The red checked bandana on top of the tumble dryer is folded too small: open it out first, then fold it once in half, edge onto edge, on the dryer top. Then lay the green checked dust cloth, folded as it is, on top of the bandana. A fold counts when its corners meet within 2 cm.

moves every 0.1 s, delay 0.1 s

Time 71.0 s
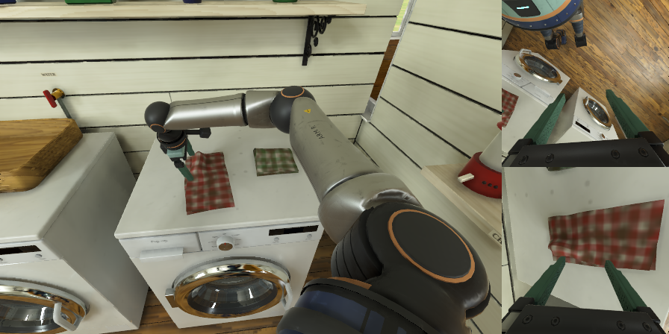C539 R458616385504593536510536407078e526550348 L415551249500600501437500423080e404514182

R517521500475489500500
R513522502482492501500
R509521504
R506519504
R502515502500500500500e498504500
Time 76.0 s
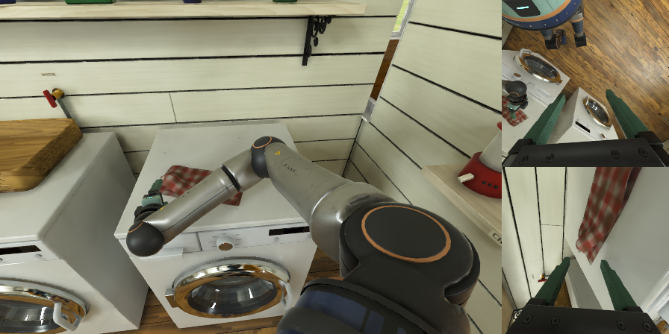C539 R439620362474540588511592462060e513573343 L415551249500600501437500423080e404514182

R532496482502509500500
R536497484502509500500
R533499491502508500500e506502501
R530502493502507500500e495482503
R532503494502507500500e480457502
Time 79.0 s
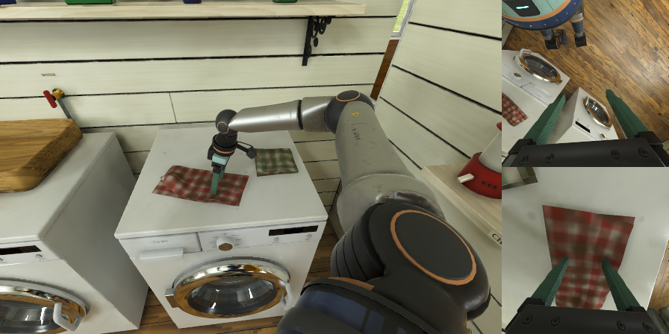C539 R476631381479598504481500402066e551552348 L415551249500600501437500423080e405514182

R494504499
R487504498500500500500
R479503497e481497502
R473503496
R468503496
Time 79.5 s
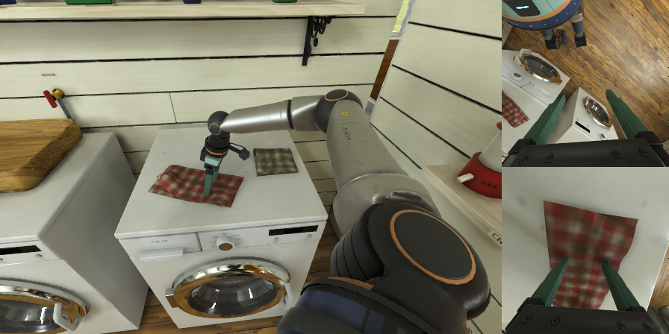C539 R469631380478598504481500402066e546551349 L415551249500600501437500423080e404514182

R465503495
R464503495
R464503495
R464503495
R464503495
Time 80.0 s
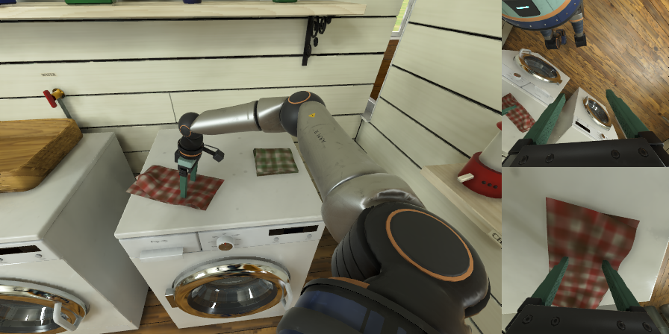C539 R451632377479598504481500402066e529552349 L415551249500600501437500423080e404514182

R466503496
R468503496
R471503496e469504490
R474503496e472503489
R478503497
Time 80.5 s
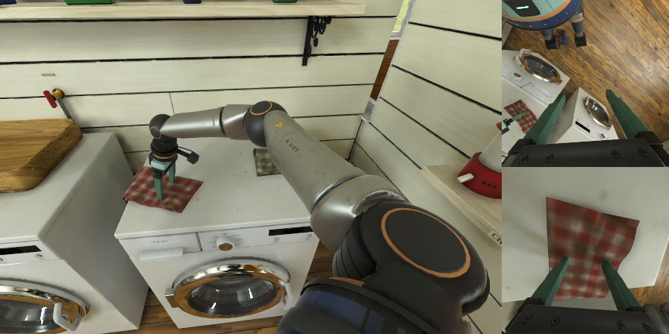C539 R434632375479598504481500402066e512555345 L415551249500600501437500423080e404514182

R484503498
R491503498
hold
R499503500
hold
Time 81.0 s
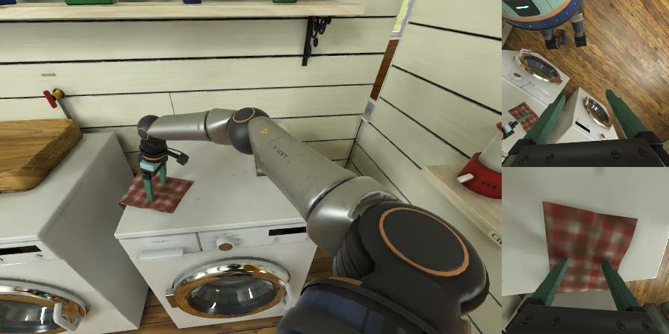C539 R428632374478598504481500402066e504557341 L415552249500600501437500423080e404514182

hold
hold
hold
hold
hold
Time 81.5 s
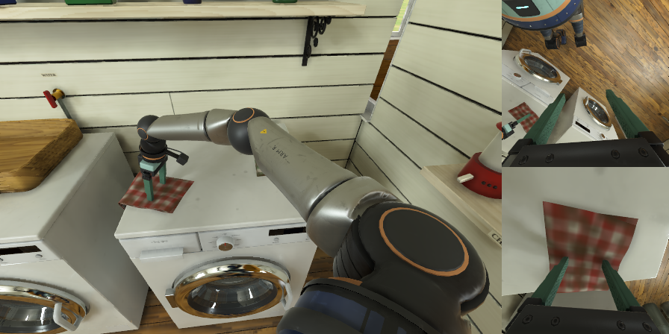C539 R428632374478598504481500402066e504557341 L415552249500600501437500423080e404514182

hold
hold
hold
R505503500
R512503501
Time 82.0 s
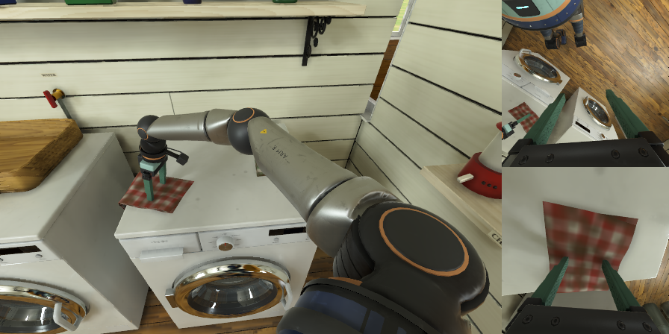C539 R428632374478597504481500402066e504557341 L415552249500600501437500423080e404514182

R520503502
R526503503
R530503503
R532503503
R533503503
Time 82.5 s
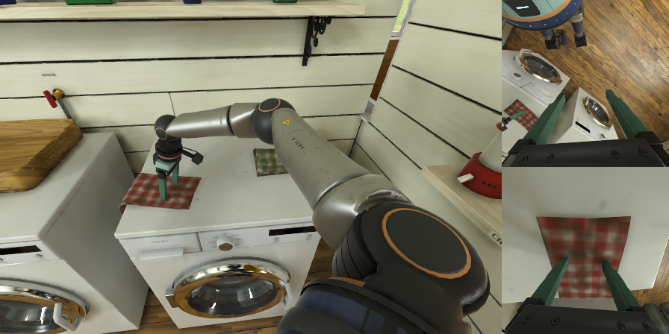C539 R440632375478597504481500402066e515554346 L415552249500600501437500423080e404514182

R533503503e529493506
R533503503
R532504503
R532504503
R532503503
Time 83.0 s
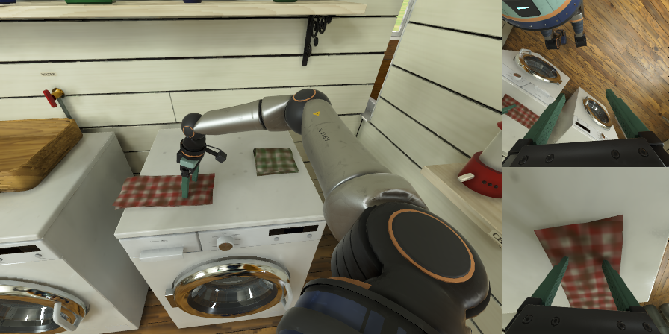C539 R456631377477597505481500402066e532551349 L415551249500600501437500423080e405514182

R530504503
R529504503
R527504502
R525504502
R520504502
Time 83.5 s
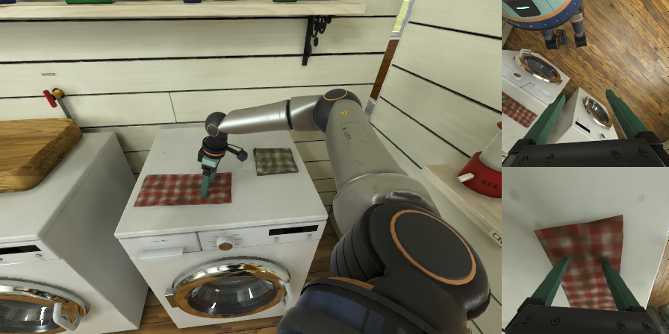C539 R470631379478597505481500402066e546551349 L415551249500600501437500423080e405514182

R515504501
R510504500
hold
hold
hold
R502495500
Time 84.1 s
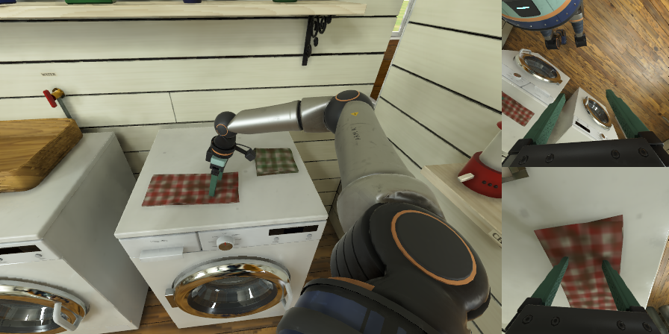C539 R475631379478597504481500402066e551552348 L415551249500600501437500423080e405514182

R504485501500500499490e503491499
R513474505500504498494
R526470510499508496500
R535475517498509495500
R540481522498509495500
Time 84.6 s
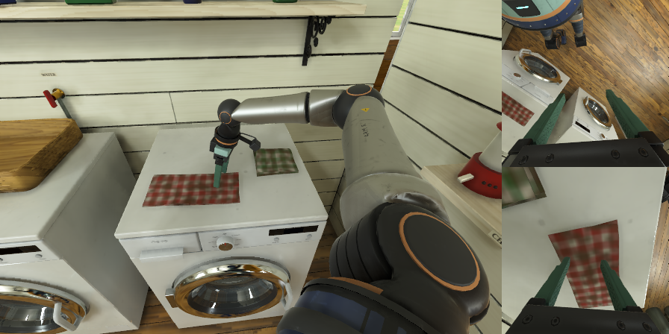C539 R481622381481598505475500403060e555549347 L415551249500600501437500423080e405514182

R543487524498509495500
R543492524498510495500
R542496524498510495500
R541498524498509495500
R540500523498509495500
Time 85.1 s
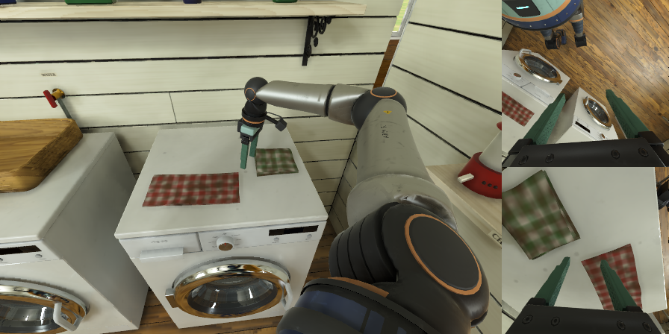C539 R503615394491600504458499409060e563549345 L415551249500600501437500423080e404514182

R537503521498510496500e500499500
R533505519498510495500e496498501
R527505516499509495500e494499502
R516504509499505497500
R505501503
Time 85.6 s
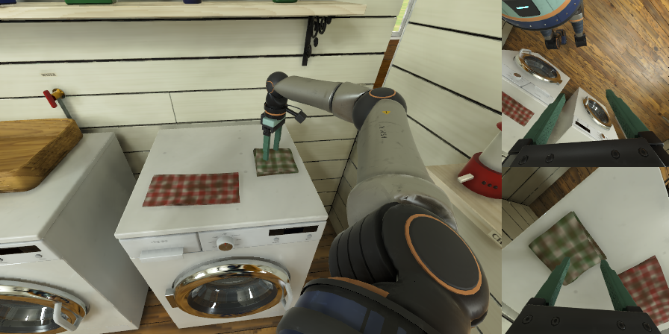C539 R523617405500600501443500418060e563549345 L415551249500600501437500423080e405514182

hold
hold
R502511507501501500490
R505523514501501501500
R506528517501500501500
